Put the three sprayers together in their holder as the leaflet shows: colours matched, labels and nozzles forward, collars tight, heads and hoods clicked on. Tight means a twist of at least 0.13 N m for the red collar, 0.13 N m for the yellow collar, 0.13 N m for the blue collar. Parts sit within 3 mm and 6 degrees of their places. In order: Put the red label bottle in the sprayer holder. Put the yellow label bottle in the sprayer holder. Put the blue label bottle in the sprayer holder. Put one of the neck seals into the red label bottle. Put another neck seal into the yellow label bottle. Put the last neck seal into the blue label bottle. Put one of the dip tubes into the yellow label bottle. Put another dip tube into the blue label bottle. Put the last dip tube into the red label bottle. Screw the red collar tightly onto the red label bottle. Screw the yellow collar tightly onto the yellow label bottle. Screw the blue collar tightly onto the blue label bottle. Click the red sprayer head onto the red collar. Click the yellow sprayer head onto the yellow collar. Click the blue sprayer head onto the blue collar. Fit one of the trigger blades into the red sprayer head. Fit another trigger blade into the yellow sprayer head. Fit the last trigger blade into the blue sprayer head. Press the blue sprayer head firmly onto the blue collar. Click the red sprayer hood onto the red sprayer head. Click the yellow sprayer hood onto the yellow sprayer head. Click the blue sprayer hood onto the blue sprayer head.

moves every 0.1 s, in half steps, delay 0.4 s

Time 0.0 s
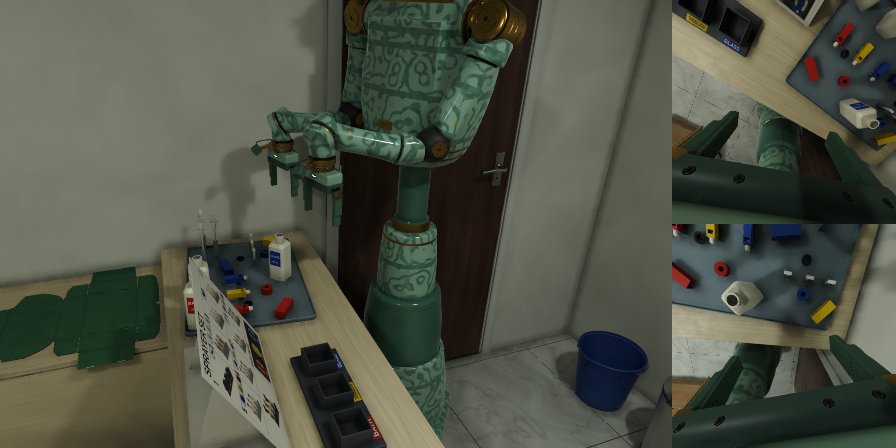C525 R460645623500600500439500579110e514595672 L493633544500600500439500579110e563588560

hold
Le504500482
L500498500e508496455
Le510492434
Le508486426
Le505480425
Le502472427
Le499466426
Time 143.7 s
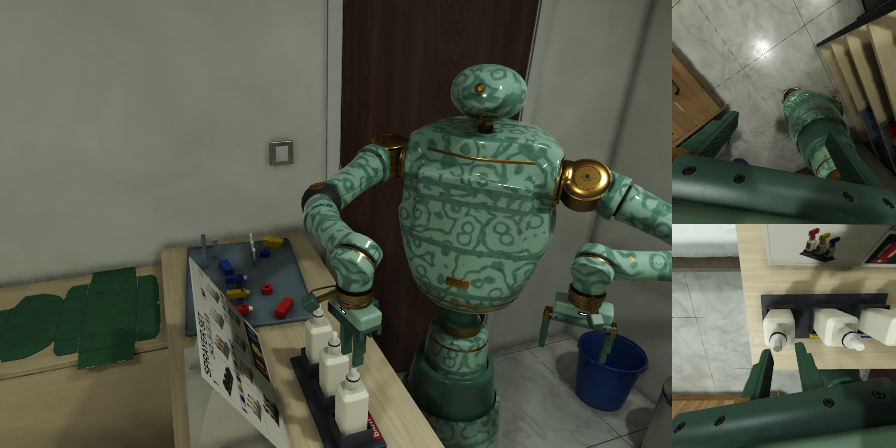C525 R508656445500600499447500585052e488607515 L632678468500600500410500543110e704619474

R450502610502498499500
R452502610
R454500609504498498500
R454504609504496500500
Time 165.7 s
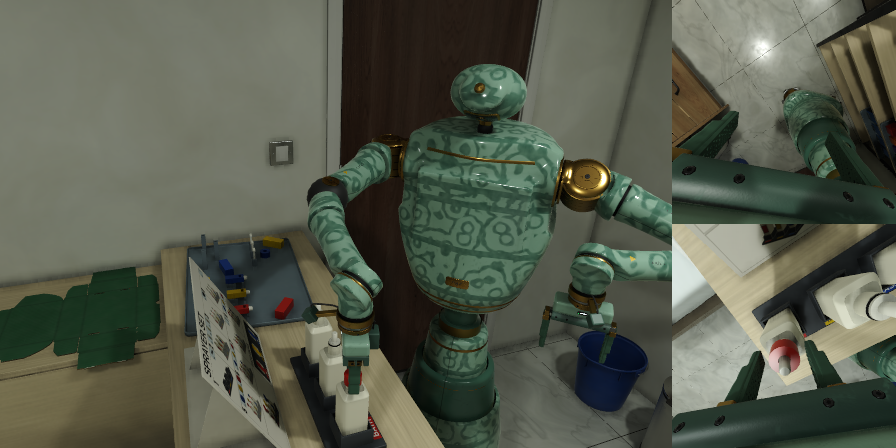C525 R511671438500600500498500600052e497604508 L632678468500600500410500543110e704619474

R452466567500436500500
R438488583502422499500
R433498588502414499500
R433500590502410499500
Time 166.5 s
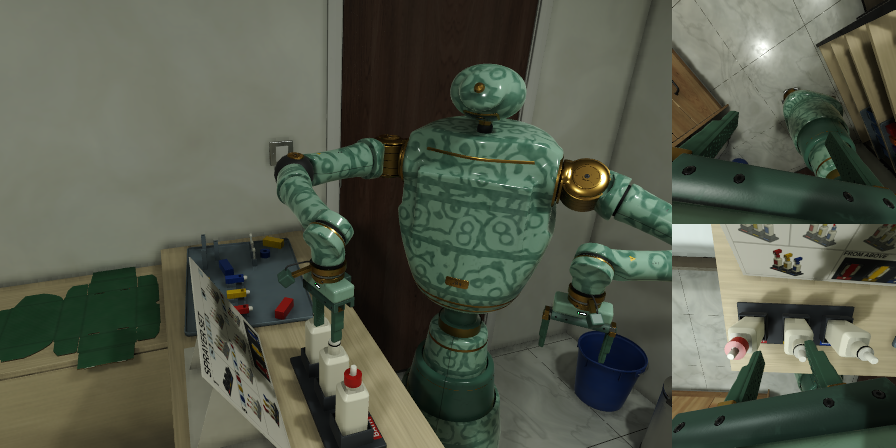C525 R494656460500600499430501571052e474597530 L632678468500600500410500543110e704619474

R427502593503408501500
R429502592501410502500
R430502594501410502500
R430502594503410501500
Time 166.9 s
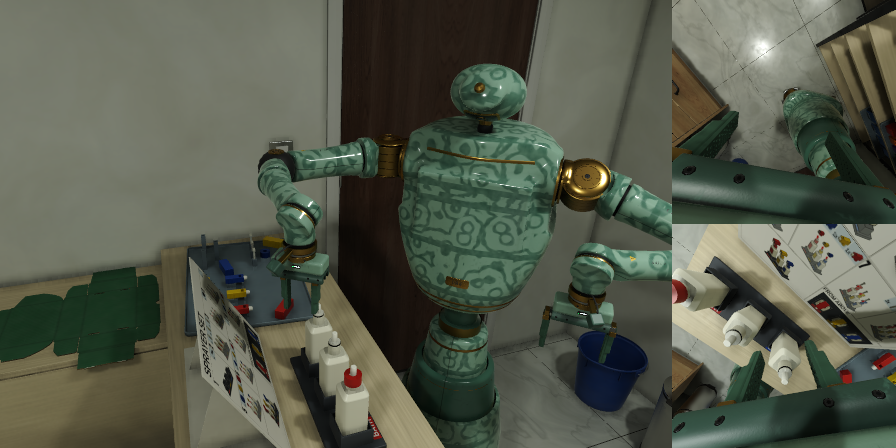C525 R480656479500600499401501513052e463601550 L632678468500600500410500543110e704619474

R432504593502410499500
R431506591502410499500
R431506591501412502500
R431504591501418502500
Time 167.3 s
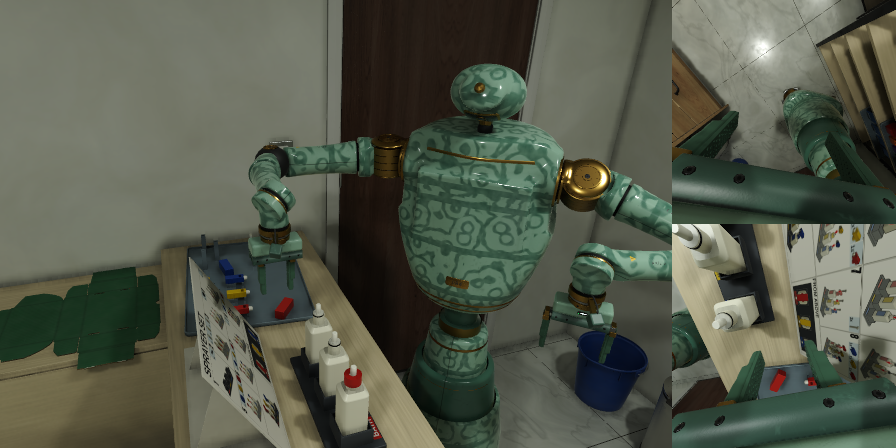C525 R465656498500600499414499450052e459604571 L632678469500600500410500543110e704619474

R435502591500430500500
R435500591500454500500
R434500592501476502500
R432504593
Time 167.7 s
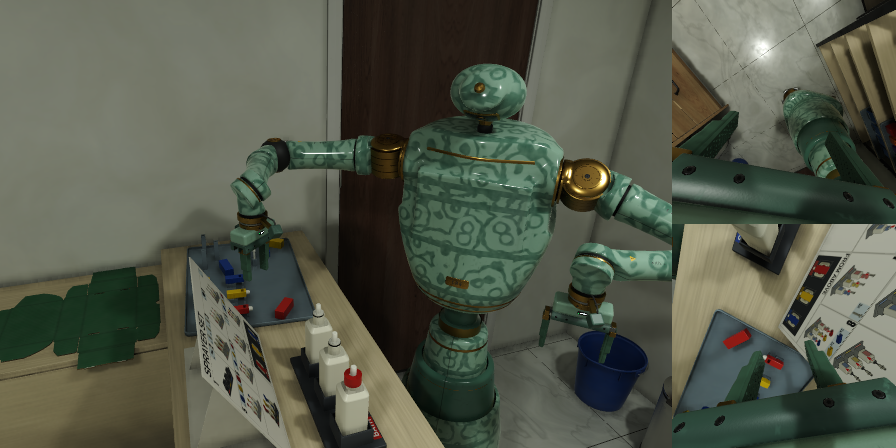C525 R450657517500600500460500408052e460604589 L632678468500600500410500543110e704619474

R435510594
R438524592
R441536586
R442552579
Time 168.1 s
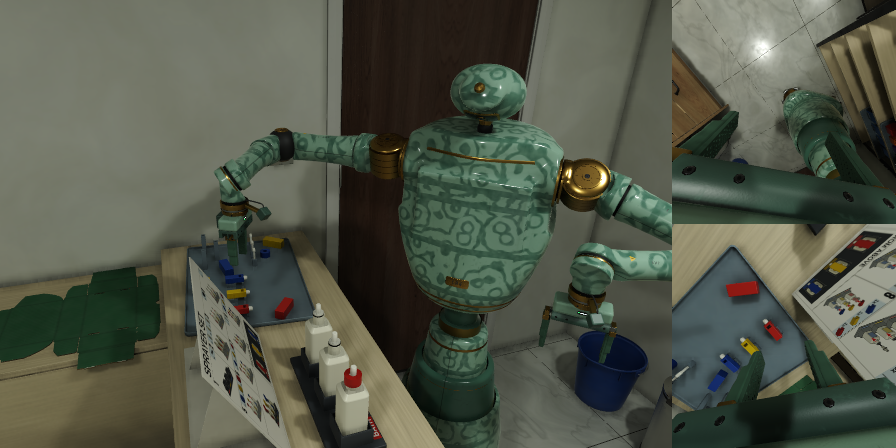C525 R436658536500600500482500402052e464600604 L632678468500600500410500543110e704619474

R441566572
R444574569
R446574565
R447572567
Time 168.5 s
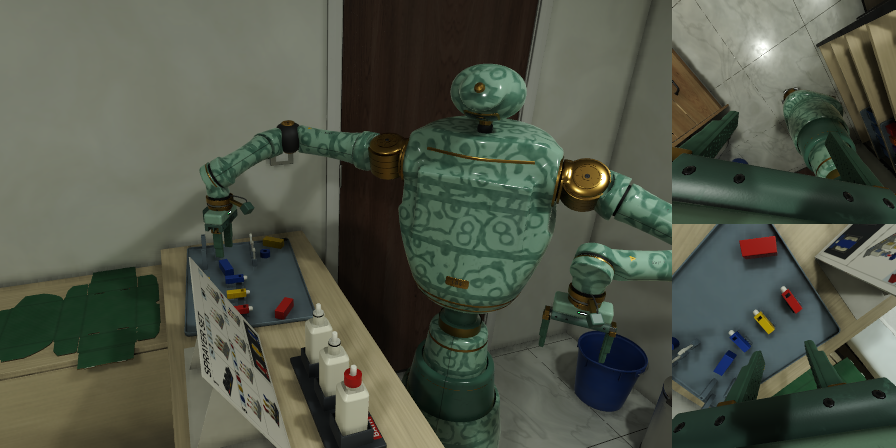C525 R424665554500600500482500402052e467598611 L632678469500600500410500543110e704619474

R450572568
R454568563
R460564557
R472558540
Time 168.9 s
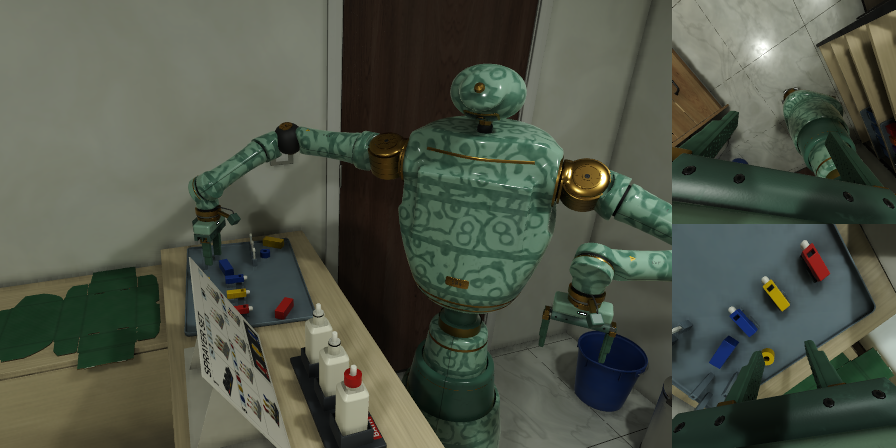C525 R412681569500600500482500402052e466600609 L632678469500600500410500543110e704619474

R481552524
R491540509
R496528502
R499514498
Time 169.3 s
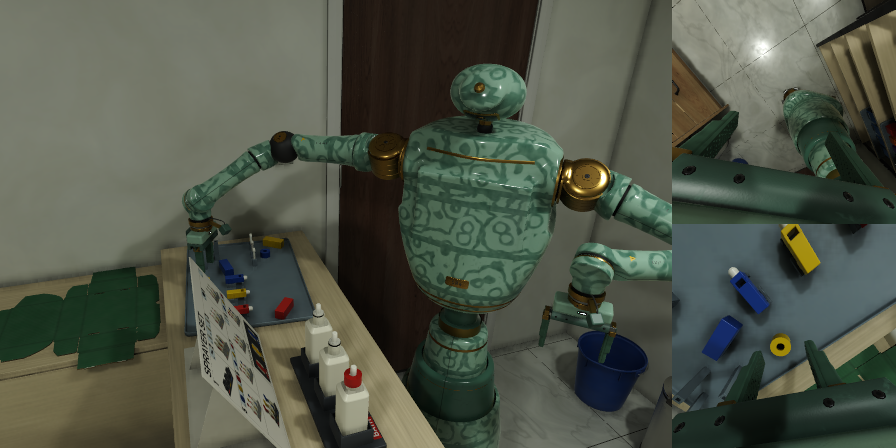C525 R403694581500600500482500402052e464605602 L632678469500600500410500543110e704619474

hold
R502500499
hold
R500502500
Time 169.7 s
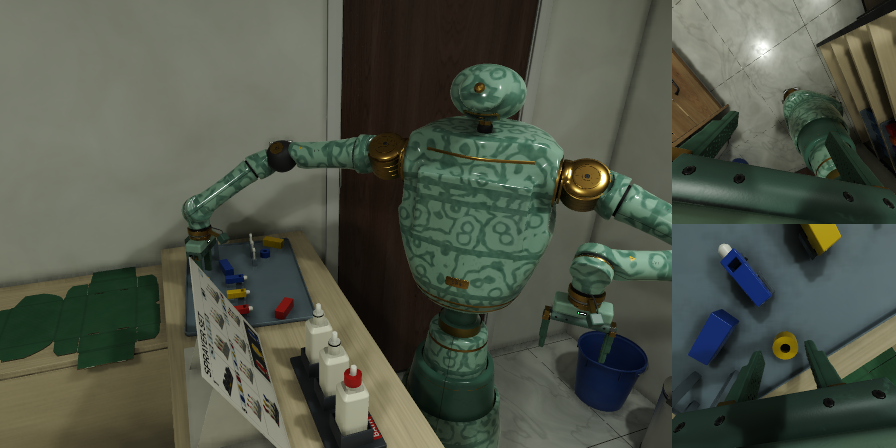C525 R402701582500600500482500402052e463610598 L632678468500600500410500543110e704619474

R497510499
R496522497
R499528498
R500528500
R500522500
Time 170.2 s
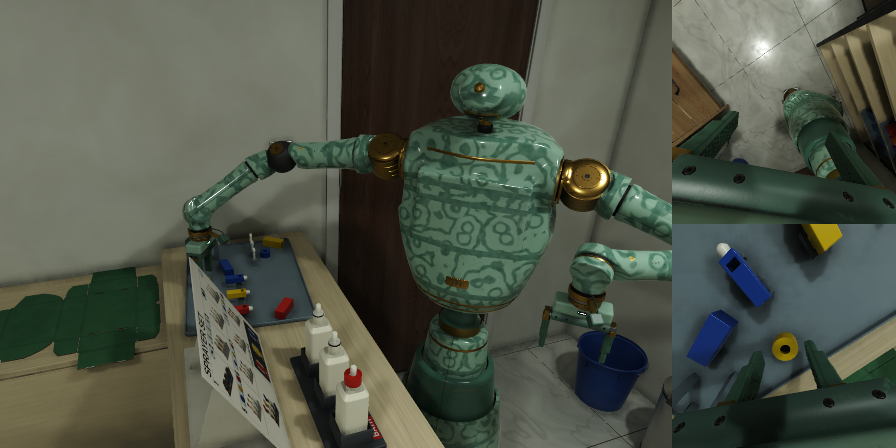C525 R402701582499600500482500402052e463610598 L632678468500600500410500543110e704619474

R500514500
R498506501500500500500
hold
hold
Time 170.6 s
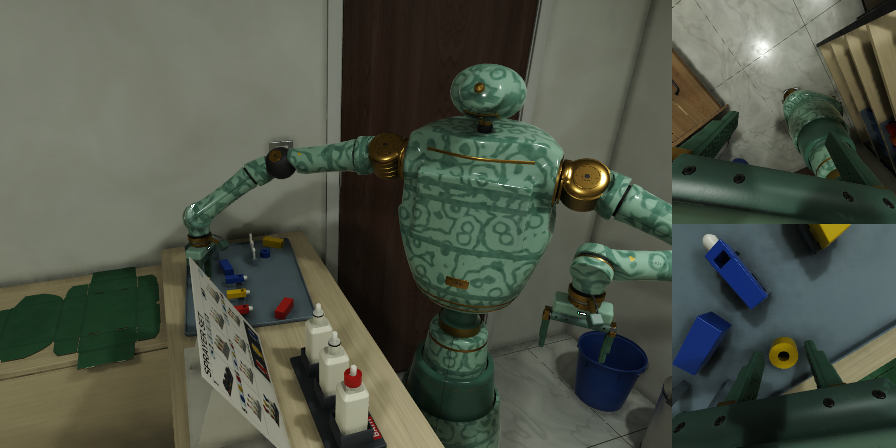C525 R401707582500600500482500402052e462615594 L632678468500600500410500543110e704619474

R502498499500500500460
R500498500500500500460
R500500500500500500463
R500500500
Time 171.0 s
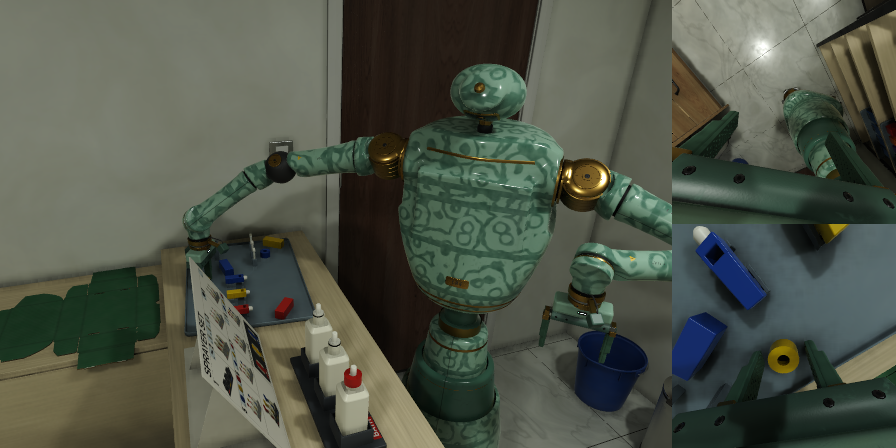C525 R401708582500600500482500402052e462616593 L632678468500600500410500543110e704619474

hold
hold
R501486502
R503474501
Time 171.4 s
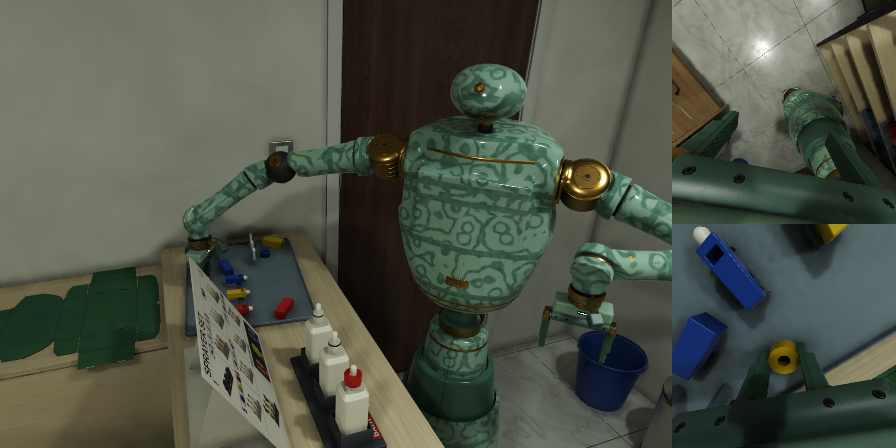C525 R401708581500600500482500402034e462616593 L632678468500600500410500543110e704619474

R501466502
R501464502
R499470503
R500480500
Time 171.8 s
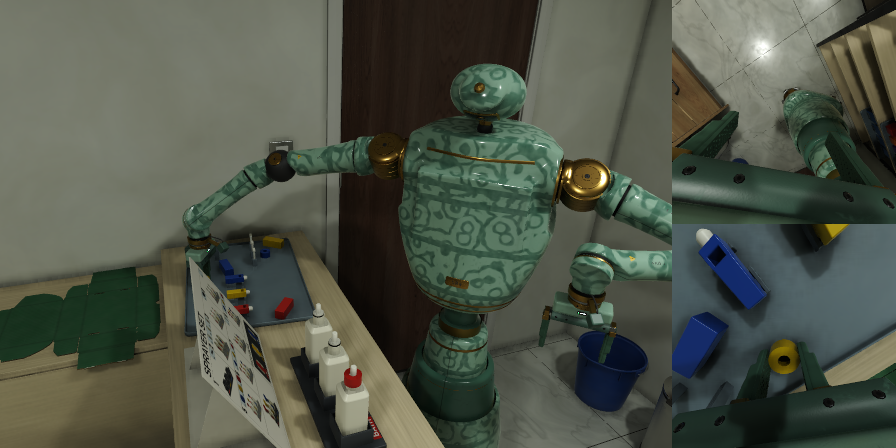C525 R401705582500600500482500402034e462613595 L632678468500600500410500543110e704619474

hold
R500498500
hold
hold
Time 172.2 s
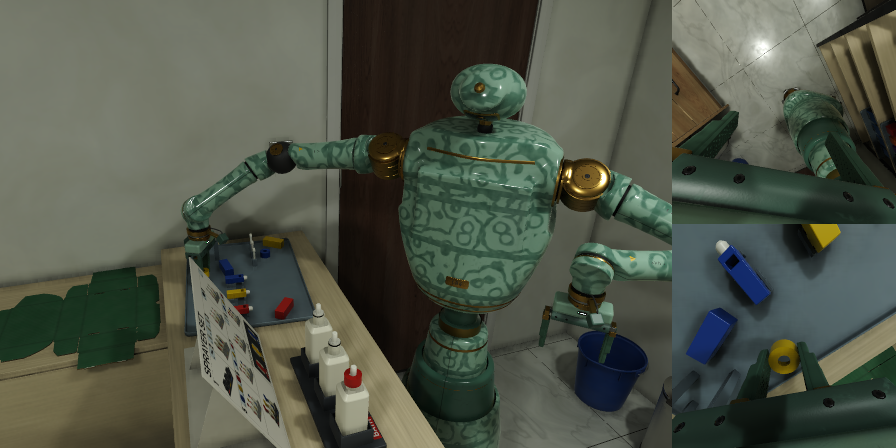C525 R401700582500600500482500402034e463610598 L632678468500600500410500543110e704619474

R511486492500496500500
R523472479500492500500
R534454462500484500500
R546440446500480500500
R553430438499476498500
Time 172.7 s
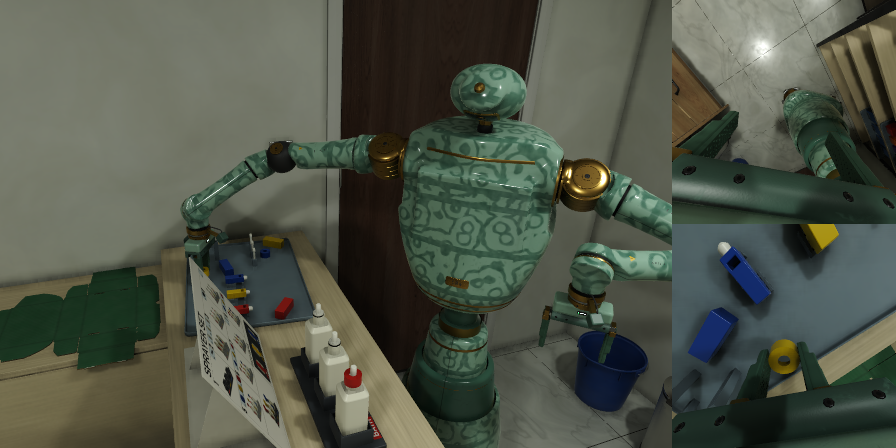C525 R401699582500600500482500402034e463608599 L632678468500600500410500543110e704619474

R555422434499474498500
R557422433501474497500
R557424433501474497500
R561430431501474497500
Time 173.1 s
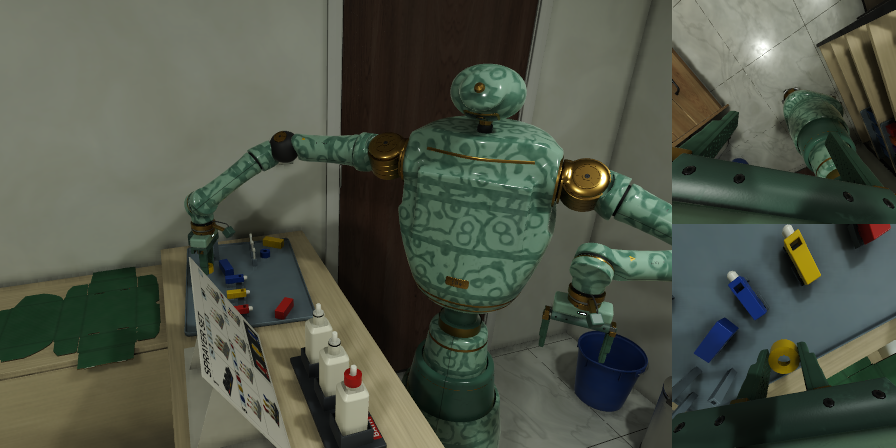C525 R409689573499600500494500400034e466601608 L632678468500600500410500543110e704619474

R563434428499474498500
R564442425499474498500
R566452419501474497500
R569464418501474497500
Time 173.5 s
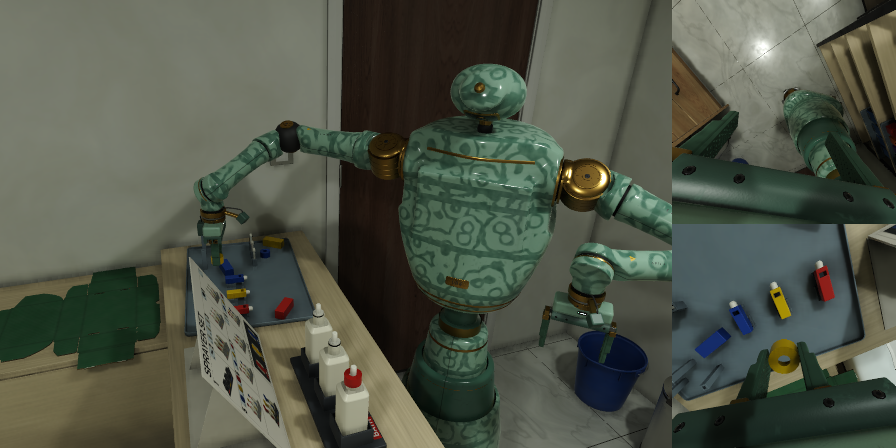C525 R421673559499600500513500401034e468597611 L632678468500600500410500543110e704619474

R570472415499472498500
R572480414499472498500
R572488414500474500500
R573492411500474500500e478522430
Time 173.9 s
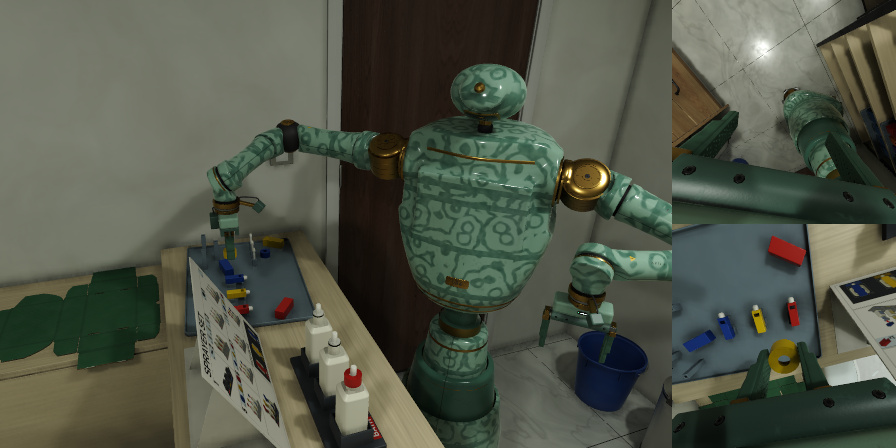C525 R435661543499600500531500405034e465599607 L632678469500600500410500543110e704619474

R574492413500474500500
R575492415500476500500
R576496414499476498500
R576496414499474498500
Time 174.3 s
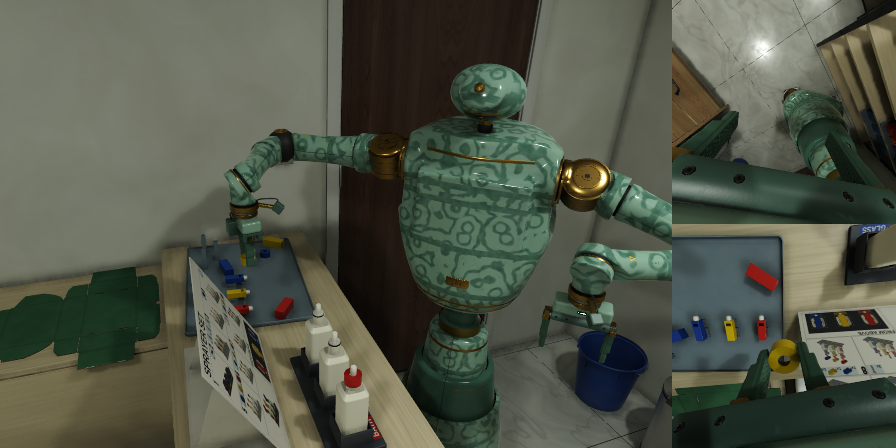C525 R450658525499600500549500413034e461604594 L632678469500600500410500543110e704619474

R578496413500474500500
R578496413500476500500
R577496411500476500500
R577496411497474499500
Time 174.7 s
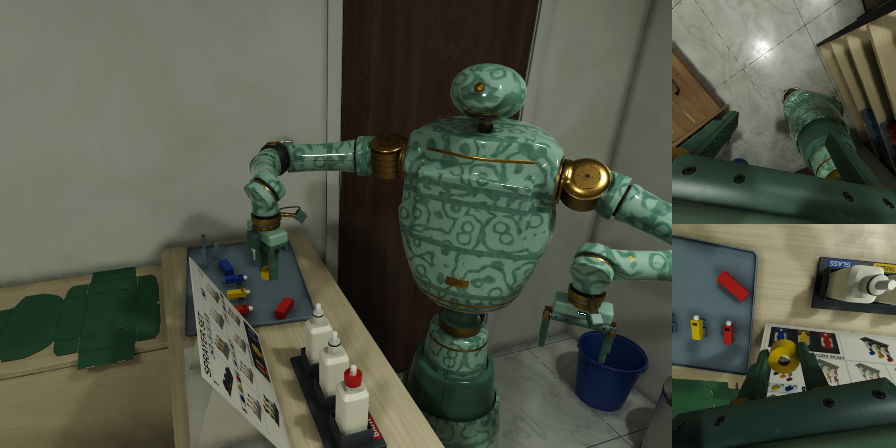C525 R466656506500600500564500424034e459608576 L632678469500600500410500543110e704619474

R576498414497474499500
R574500413498476501500
R567506417500476500500
R557510429497480499500
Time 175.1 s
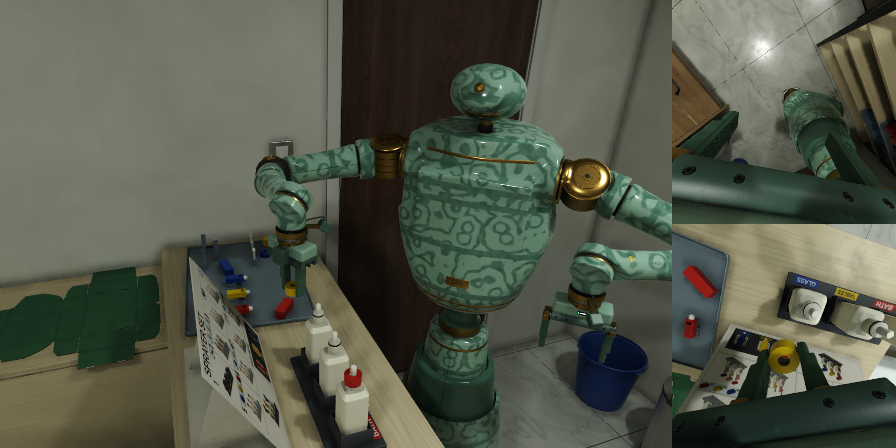C525 R482656488500600501577501437034e462610554 L632678468500600500410500543110e704619474

R544514447497484499500
R527526470
R513536486498496501500
R504536498
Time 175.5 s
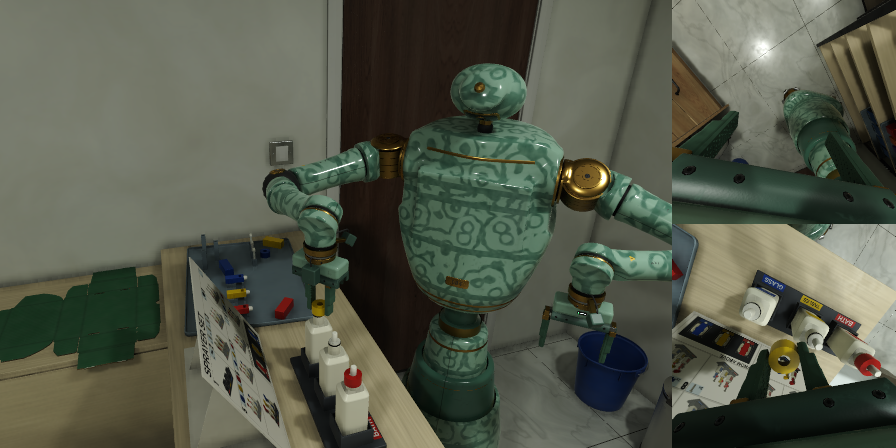C525 R498656470500600501588500452034e471612534 L632678468500600500410500543110e704619474

R498526501
R499512503
hold
hold
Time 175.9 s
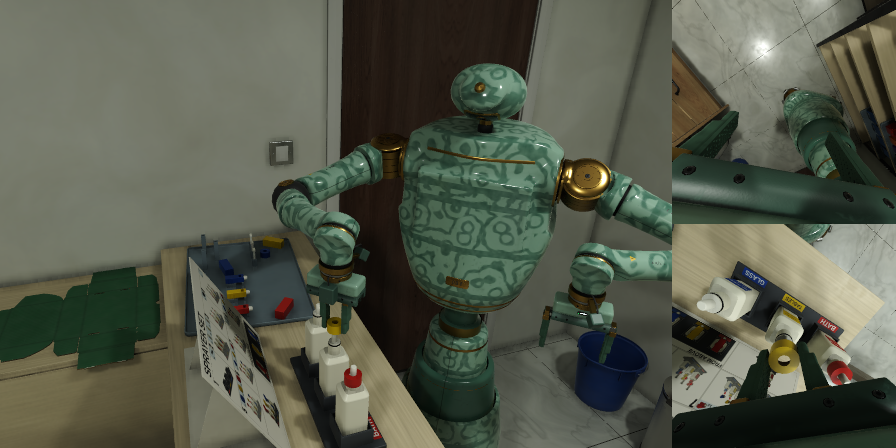C525 R503662464500600500590500457034e475617530 L632678468500600500410500543110e704619474

hold
R498508501
R496514502
R498514501
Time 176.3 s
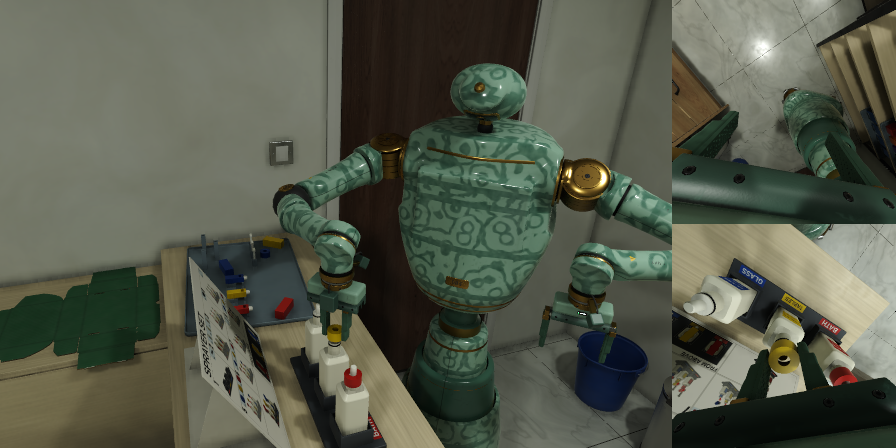C525 R503665464500600500590500457034e475618531 L632678468500600500410500543110e704619474

R498510501500496500500
R500506500500474500500
R500504500500452500500
R500504500500440500500
R500502500500440500500
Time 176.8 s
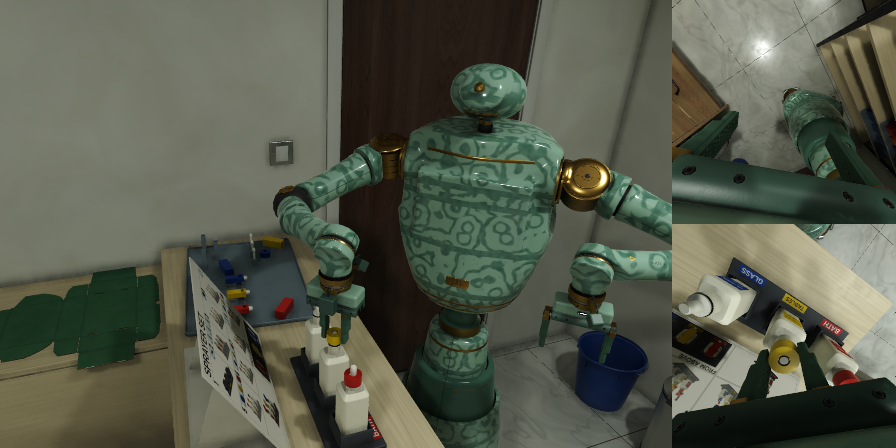C525 R502667464500600500590500457034e475619531 L632678468500600500410500543110e704619474

R501504502500438500500
R501504502500438500500
R500504500500438500500
R500504500500440500500
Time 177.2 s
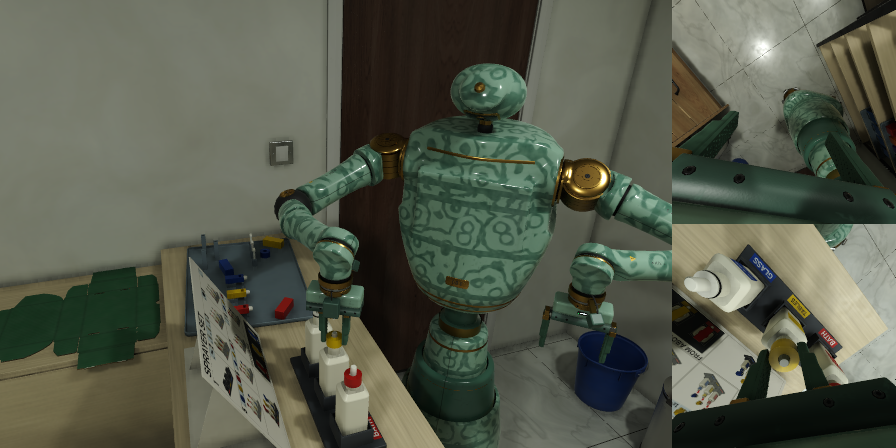C525 R502669464500600500600500491034e476622531 L632678468500600500410500543110e704619474

R500504500500440500500
R500502500500442500500
R500502500500462500500
R500502500500484500500
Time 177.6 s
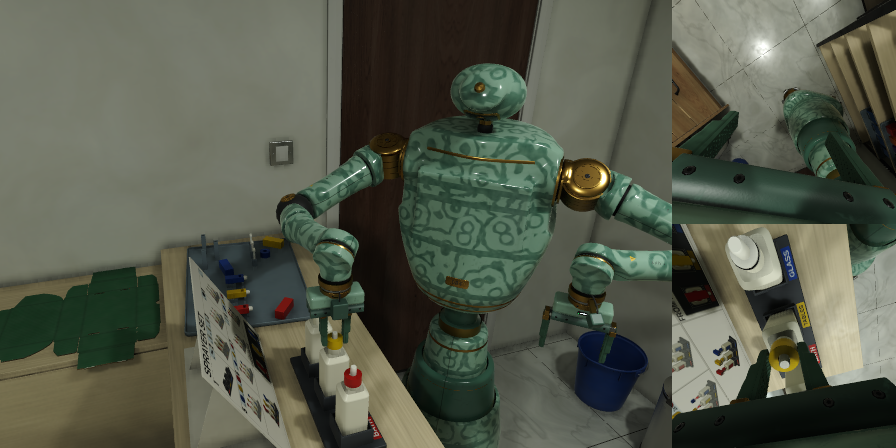C525 R502670464500600500594500535034e477625531 L632678468500600500410500543110e704619474

hold
hold
R500506500
R500508500500506500500
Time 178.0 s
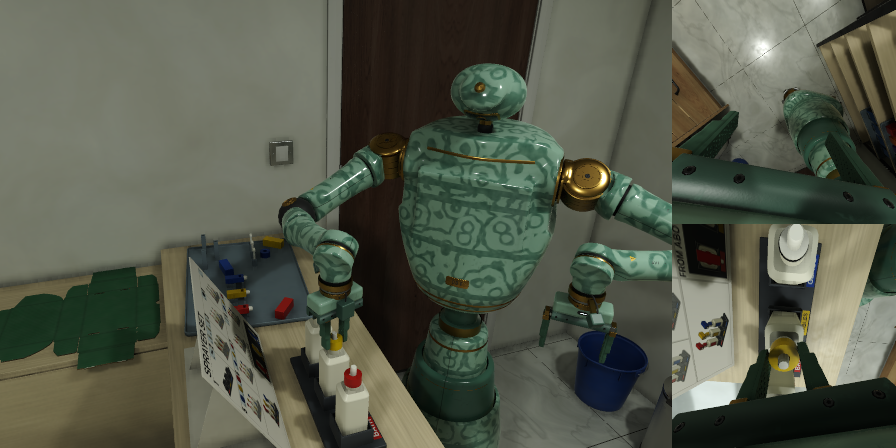C525 R502670464500600500578500562034e478627531 L632678468500600500410500543110e704619474

R499510503500544500500
R499510503500588500500
R499510503500610500500
R499510503500616500500
R501510502500616500500
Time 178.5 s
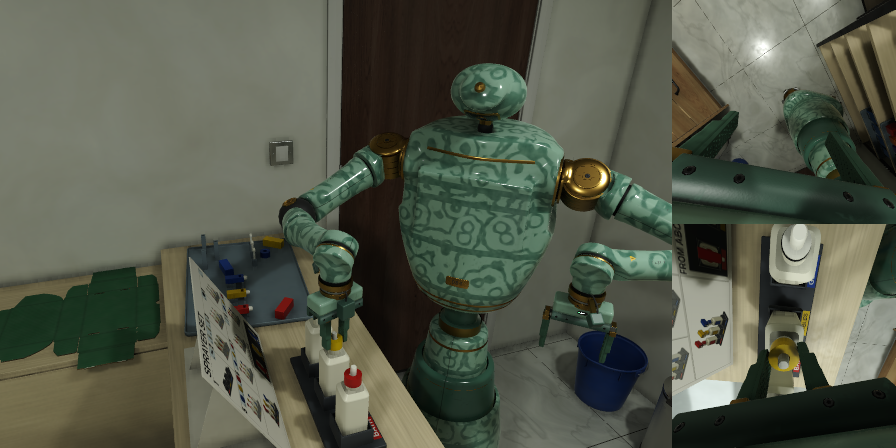C525 R502670464500600500581500559034e478626531 L632678469500600500410500543110e704619474

R501510502500618500500
R501510502502616499500
R501510502502616499500
R501510502500618500500
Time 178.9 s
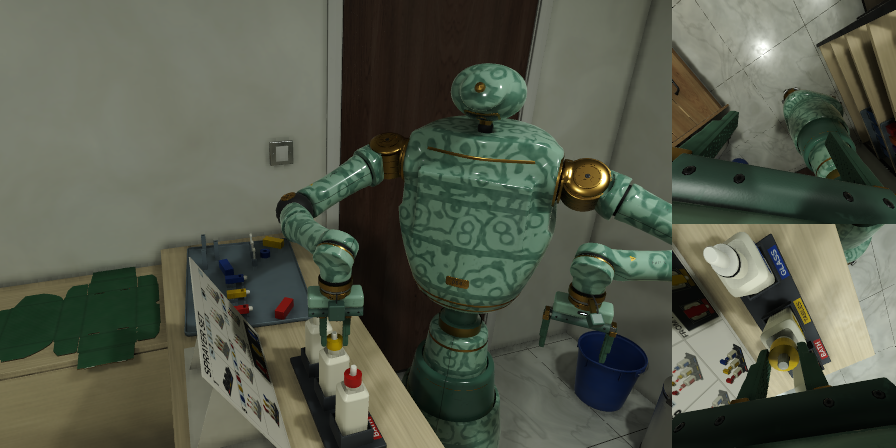C525 R502670464500600499599500486034e476622531 L632678469500600500410500543110e704619474

R501510502500618500500
R501510502499616498500
R503510501499616498500
R503510501502616499500
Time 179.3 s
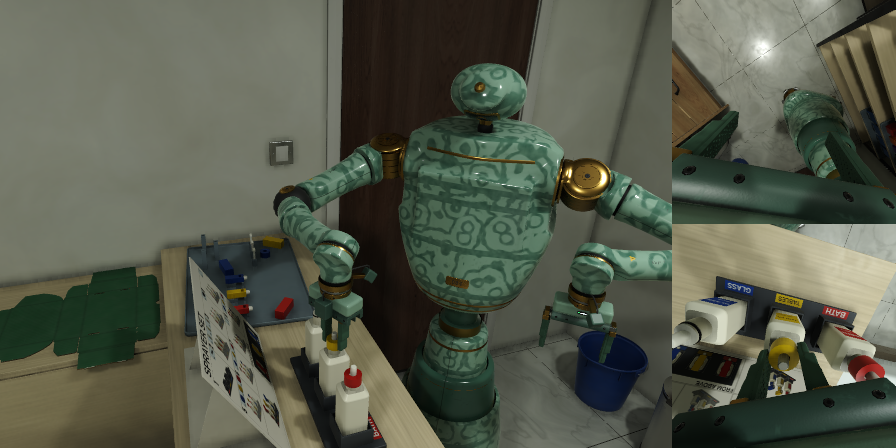C525 R502670464499600500556500417034e475617531 L632678469500600500410500543110e704619474

R503510501502616499500
R502510499499616498500
R500510500499616498500
R500510500501616497500
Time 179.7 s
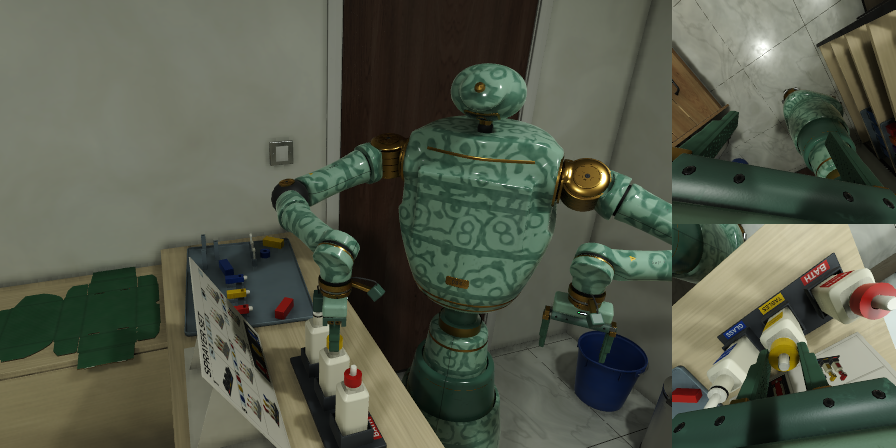C525 R502670464499600500467500406034e474613530 L632678469500600500410500543110e704619474

R500510500502616499500
R500510500500618500500
R500510500500616500500
R500510500499616498500
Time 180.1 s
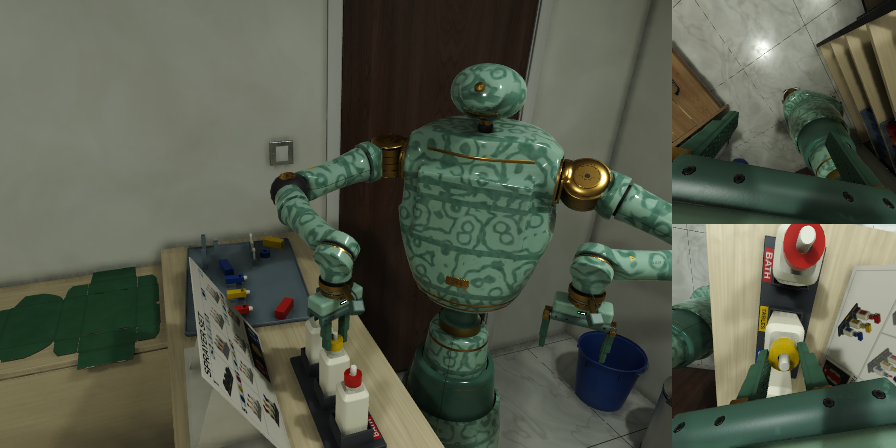C525 R502670464500600500413500451034e474609530 L632678469500600500410500543110e704619474

R500510500499616498500
R500510500499618498500
R500510500500618500500
R498510501499616498500
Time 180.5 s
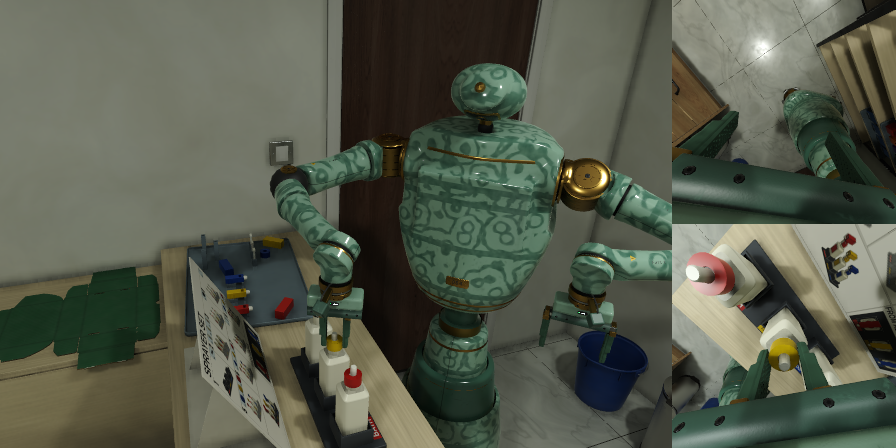C525 R502670464500600500405500531034e474604529 L632678469500600500410500543110e704619474

R498510501499616498500
R498510501499618498500
R498508501500610500500
R498508501500570500500
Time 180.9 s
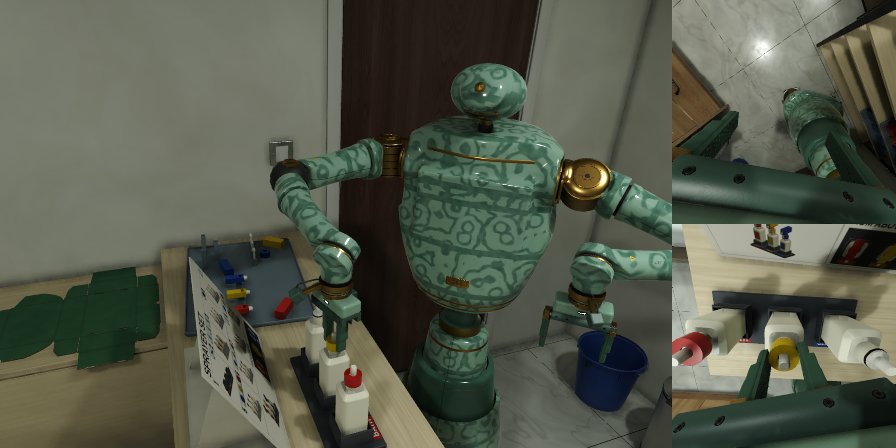C525 R502670464499600500459500591034e474600529 L632678469500600500410500543110e704619474

R498508501500530500500
hold
hold
R498508501500502500516
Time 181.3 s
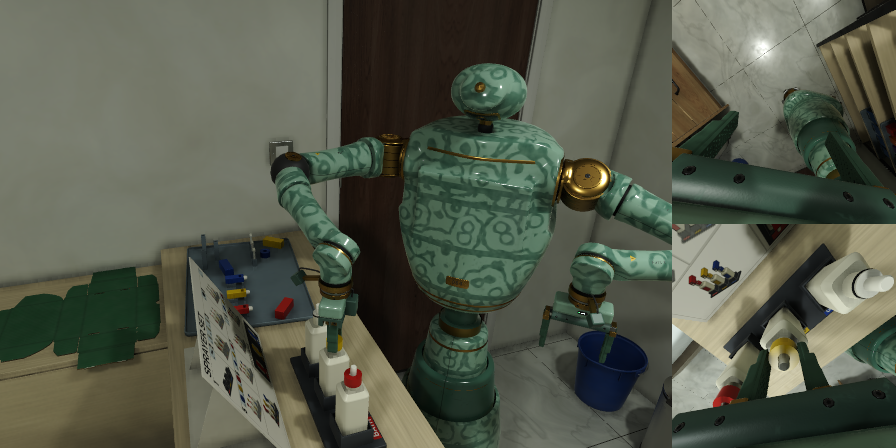C525 R502671464500600500537500593034e475596528 L632678469500600500410500543110e704619474

hold
hold
hold
R501498502500492500500
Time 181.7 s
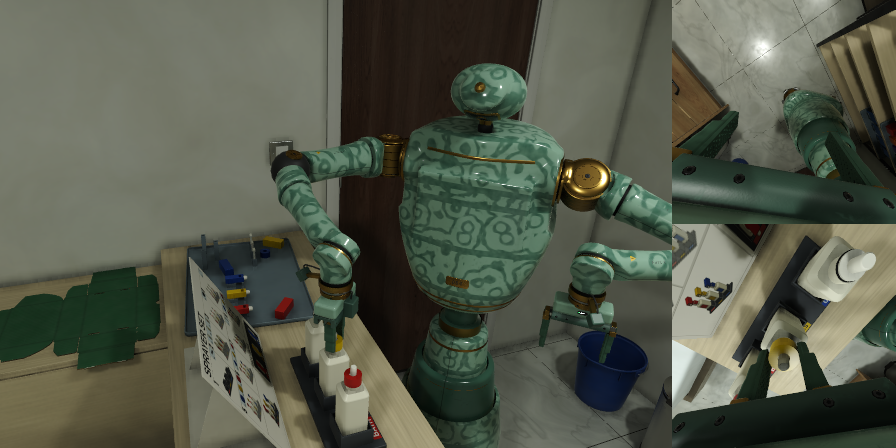C525 R502671464500600500539500592036e475596528 L632678469500600500410500543110e704619474

R501500502500454500500
R500500500500414500500
R500500500500392500500
R500498500500386500500
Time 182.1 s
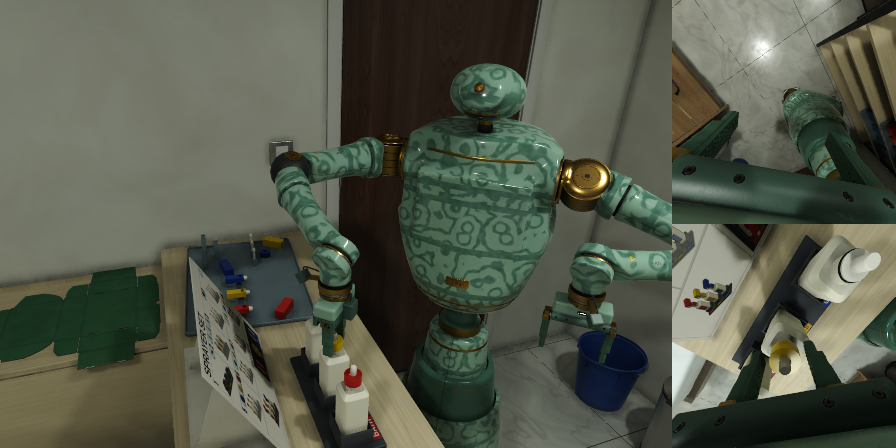C525 R502672464500600500540500592050e475596528 L632678468500600500410500543110e704619474

R500500500500386500500
R500500500500388500500
R500500500500388500500
R500500500500388500500
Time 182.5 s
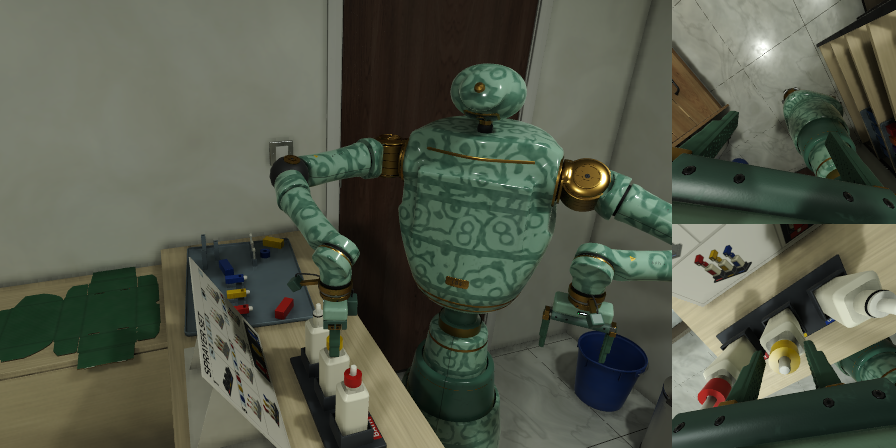C525 R502672464500600500479500598050e474600529 L632678468500600500410500543110e704619474

R501500502500390500500
R501498502500388500500
R501500502500386500500
R501500502500386500500
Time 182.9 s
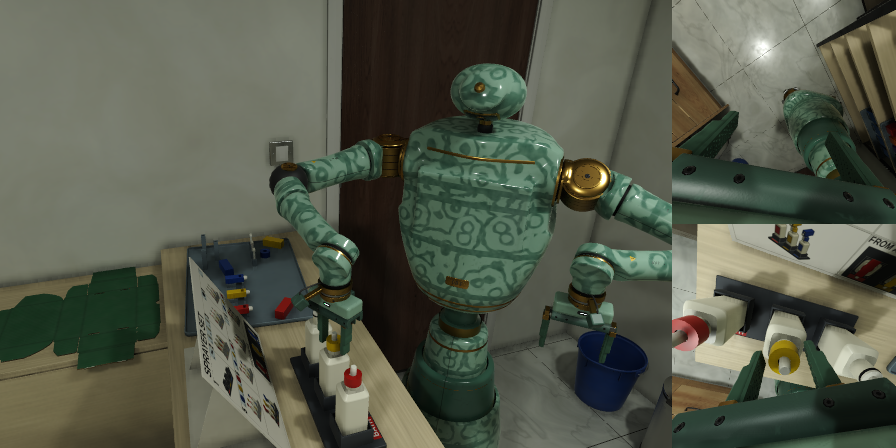C525 R502672464500600500413500550050e474605530 L632678468500600500410500543110e704619474

R501500502500388500500
R503500501500388500500
R503500501498390501500
R501498502498388501500
